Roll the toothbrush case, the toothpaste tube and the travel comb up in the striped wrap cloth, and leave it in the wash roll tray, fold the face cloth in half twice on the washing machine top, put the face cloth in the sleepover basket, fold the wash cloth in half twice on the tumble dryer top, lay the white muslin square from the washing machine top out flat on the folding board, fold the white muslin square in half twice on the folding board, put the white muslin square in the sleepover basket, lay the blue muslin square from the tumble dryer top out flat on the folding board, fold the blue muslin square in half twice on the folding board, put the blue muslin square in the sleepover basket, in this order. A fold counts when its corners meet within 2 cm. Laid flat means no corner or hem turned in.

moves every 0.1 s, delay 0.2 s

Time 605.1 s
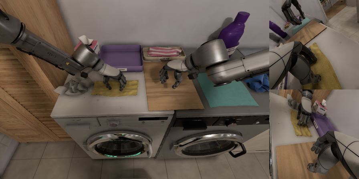C549 R540610355501600501429500571040t514523634i525579635m506578636r489579631e625514300 L474631367502600500400502500043t514479634i525419635m507419635r489419631e405521324 E500549

L501502498t501482496i499509498m500506499r500502500
L501501498500500498500t500489498i500507499m500505500r500503500
Lt499494499i500505499m500504500r500505500
R499499498 L500501499t499496500i500505500m500504500r500505500
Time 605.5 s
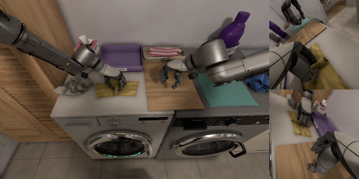C549 R540610355501600500429500571040t514523634i525579635m506578636r489579631e625514299 L474632367502600500400502500016t517460630i524430633m507425634r489425631e405522324 E500549

L501502499t499496499i500504500m500504500r500505500
Lt499498500i500503500m500503500r500504500
L500502499t499497499i500503499m500503500r500504500
L500502499t499499500i500502500
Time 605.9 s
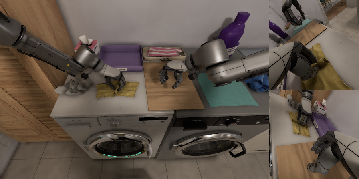C549 R540610355501600501429500571040t514523634i525579635m506578636r489579631e625514300 L475632367504600500400504500004t518454630i524436633m507431633r489431631e404523324 E500549

L500502499500500499500t499501501i500501501m500501501r500502500
Lt498502501i500499501r500502500
Lt498503501i500498501r500502500
Lt498504502r500502500
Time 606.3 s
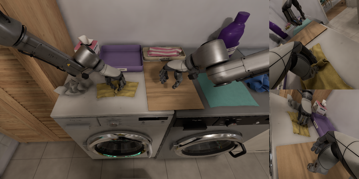C549 R540610355500600501429500571040t514523634i525579635m506578636r489579631e625514300 L476632367505600500400505500003t518455631i524438633m507434633r489435631e404524324 E500549

L499503499500500501500t498506502i500497501m500499501
Lt498506502
L499503499t498507502i501496501
Lm500498501
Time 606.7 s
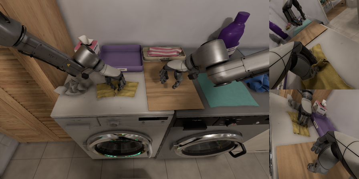C549 R540610355501600501429500571040t514523634i525579635m506578636r489579631e625514300 L476632367505600500400505500005t518456632i524437633m507435634r489437631e404524324 E500549

Lt498507502i501497501
hold
Lt499503501i500500501m500500501
L498502499t500496499i499503500m500502500
Lt500489496i499507498m500503499
Lt501488496i499508498m500504499r500501500
Lt500490496
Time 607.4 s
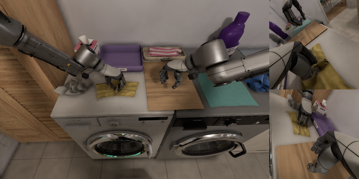C549 R540610355501600501429500571040t514523634i525579635m506578636r489579631e625514300 L476632367504600500400504500004t518457632i524437634m507435634r489437631e404523324 E500549

Lt500490496i499506498r500501500
L499502498t500490496i499507497m500503499r500502500
Lt500489496
Lt500489496i499507498
Lt500489496
Lt500489496
Lt500489496
L499496499t500489496i499508498m500503500
L499489498500500501500t500489496r500501500
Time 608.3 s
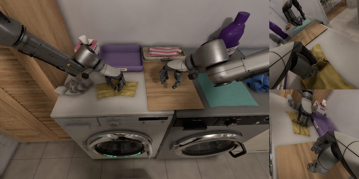C549 R540610355501600501429500571040t514523634i525579635m506578636r489579631e625514300 L476632367505600500400505500001t518454632i524438634m507437634r489440631e404523324 E500549

L499483498t500488496i499509497m499504499
L500479498500500501500t501487496i499509497r500502500e501487497
L499478499500500501500t501487495e499489496
L499479499500500502500t501487495i499510497m500504499e498491496
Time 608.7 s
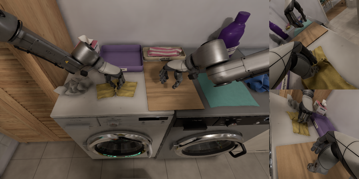C549 R540610355501600500429500571040t514523634i525579635m506578636r489579631e625514299 L475627366504600500400504500000t518455632i524438635m506439634r489440631e404520323 E500549

L498479499t501487495r500501500e498492496
L498479500t501486494e498491496
L498480499500500501500t501486494i499511496m500505498r500501500e498492496
L498479499t501485494e497493496
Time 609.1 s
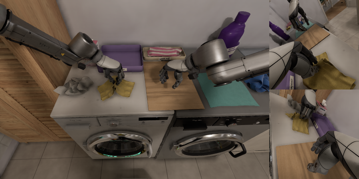C549 R540610355501600500429500571040t514523634i525579635m506578636r489579631e625514299 L475618367502600500400502500000t518455633i524438635m506439634r489442631e403514321 E500549

L498480498500500501500t501485494e497494496
L497480499500500501500t501485494r500501500e496495496
L494481499t501485494e494497496
L491482499t501485494e491499495
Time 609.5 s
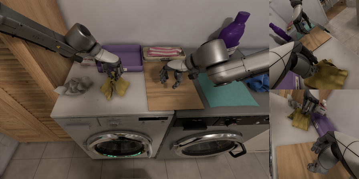C549 R540610355501600501429500571040t514523634i525579635m506578636r489579631e625514299 L474610367500600500400500500000t518455633i525439635m506439634r489443631e400510318 E500549

L488483499t501485494e489501494
L486484499t501485494e488503494
L488487499t501485494e490503495
L494493499t501485494e496503499
